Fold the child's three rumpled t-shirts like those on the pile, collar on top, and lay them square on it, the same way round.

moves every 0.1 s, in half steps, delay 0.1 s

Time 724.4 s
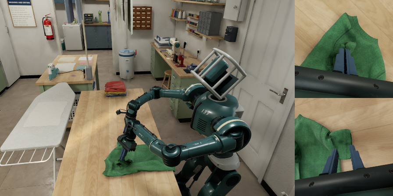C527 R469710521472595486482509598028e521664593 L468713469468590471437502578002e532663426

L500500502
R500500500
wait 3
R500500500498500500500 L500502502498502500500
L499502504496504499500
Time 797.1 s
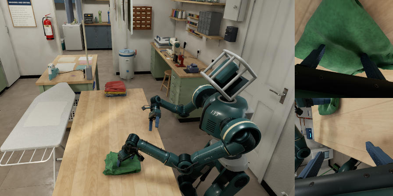C527 R517707534492563422466571561100e581710601 L473723474477594526425500434085e555696444

L498504500
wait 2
L500502502
L500504502
hold
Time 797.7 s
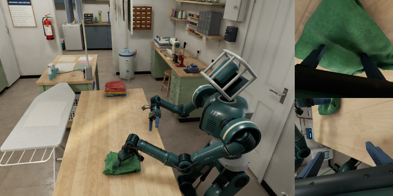C527 R517707534492563422466571561100e581710601 L473724474477594526425500434085e554696445

hold
hold
L500504500500502498500
L502504500498504498500
L504504502498508498500
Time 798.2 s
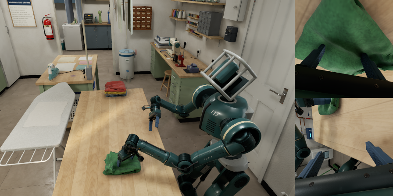C527 R517707534492563422466571561100e581710601 L473724474477594526424500435085e554695445

L508506503496512498500
L512506502494518497500
R500500500 L514506502492524497497
L516506502491528495509
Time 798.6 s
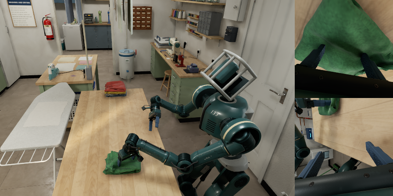C527 R517707534492563422466571561100e581710601 L474724475481595525418499443085e554695444

L518506502491528495500
L520506503491528495500
L518506502491528495500
L518508502491528495500
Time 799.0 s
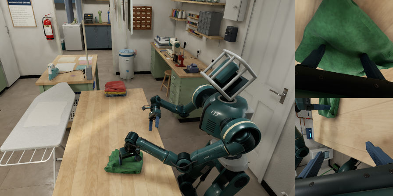C527 R517707534492563422466571561100e581710601 L478724475488597521408498460084e553693444

L518506502491530495500
L518506500491530493500
L518508500493528493500
L518506500493528495500
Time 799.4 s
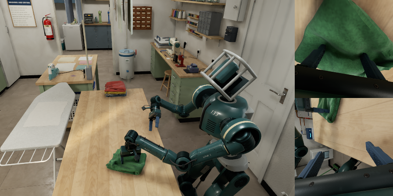C527 R517707534492563422466571561100e581710601 L481724476496599517402499480085e552691444

L518506500492530497500
L518506502492530499500
L518506502494530499500
L516506502494530499500
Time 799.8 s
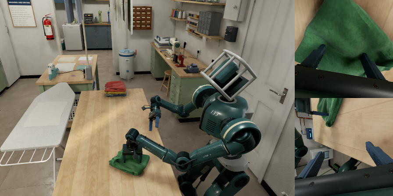C527 R517707534492563422466571561100e581710601 L484725476499599512400499500084e552691444

L516506500494530499500
L516506500494530499500
L516506502494530499500
L516506502494530499500
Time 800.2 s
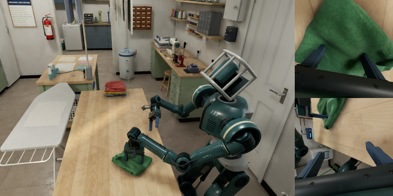C527 R517707534492563422466571561100e581710601 L487725476500600508402499522084e552692443

L516506500494530499500
L516508500494530501500
L514506500494530501500
L514506500494530499500
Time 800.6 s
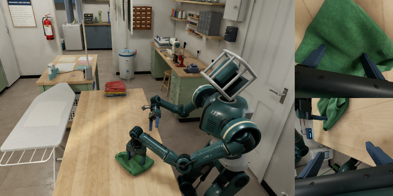C527 R517707534492563422466571561100e581710601 L490725477500600503409499542084e553693442

L514506500494530499500
L514506500496530499500
L512506500498530498500
L512506500500530498500
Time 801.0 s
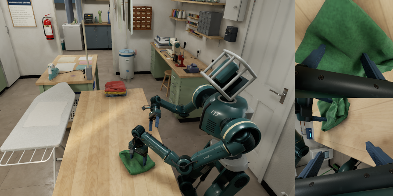C527 R517707534492563422466571561100e581710601 L492725477500600500420500560084e553694441

L512506500500532498500
L512506500500532498500
L512506500498530498500
L510506499498528500500
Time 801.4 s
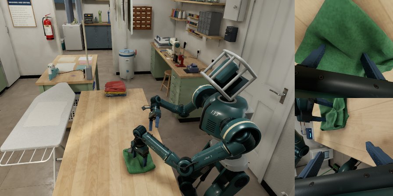C527 R517707534492563422466571561100e581710601 L494725477500600501435500576084e554695439

L508506499500524498500
L506506499500518498500
L504506499498510498500
L504506499498506498500
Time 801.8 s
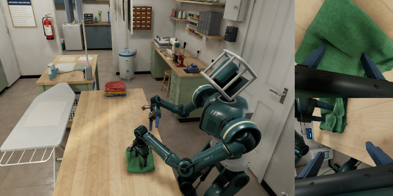C527 R517707534492563422466571561100e581710601 L496725477500600501447500585084e554695437

hold
hold
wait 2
L502506498500504500500
L504506499500506500500
